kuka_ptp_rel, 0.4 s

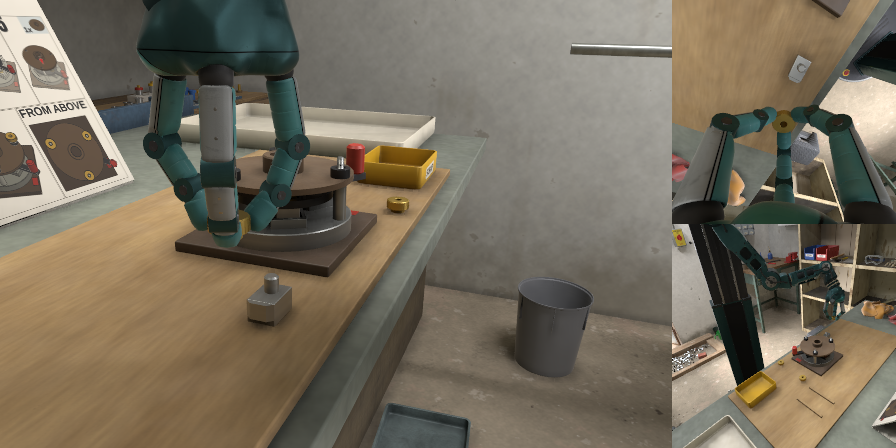R joints -71 27 74 -33 -79 -123, 296 444 116, 0 0 -100, -97 -24 0, 22, tips 0 -19 152, 16 9 152, -18 10 152. Torso joints 842. Base. Camera 21 681 237, 58 -74 -34, -78 -62 2

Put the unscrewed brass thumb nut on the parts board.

PTP_REL {A1 -2.32, A2 4.80, A3 -20.63, A4 -4.34, A5 7.86, A6 16.07}
GRIP(6.9)
